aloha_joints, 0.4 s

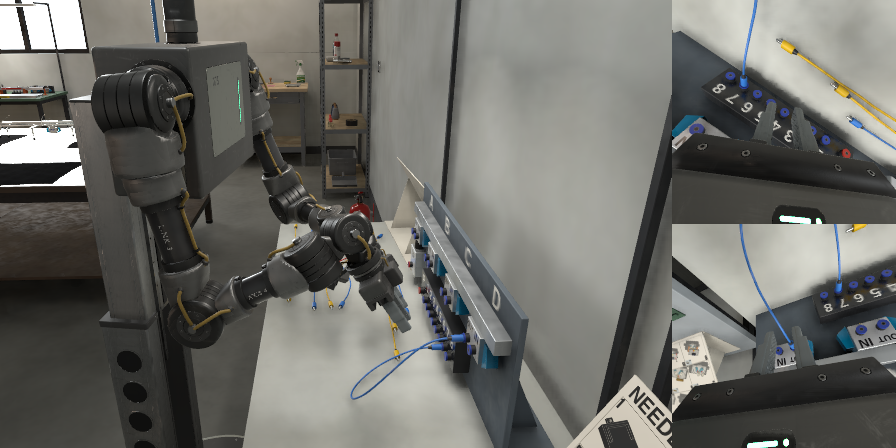R joints 6 0 -4 119 -33 -92 37, 515 -196 212, 55 1 -84, 0 100 0, 24. L joints 16 13 -51 99 1 -68 74, 513 39 113, 57 -20 -80, -23 89 -39, 24. Torso joints 931. Base. Camera 484 -1025 731, -11 92 -37, 99 12 0
[0.275, 0.218, -0.886, 1.723, 0.024, -1.178, 1.291, 0.21, 0.107, 0.008, -0.075, 2.077, -0.584, -1.610, 0.653, 0.21, 0.931, 0.000, 0.000, 0.000]

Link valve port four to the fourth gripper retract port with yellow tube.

[0.273, 0.218, -0.876, 1.720, 0.016, -1.174, 1.290, 0.21, 0.112, 0.014, -0.084, 2.069, -0.584, -1.608, 0.664, 0.21, 0.931, -0.061, -0.006, 0.204]
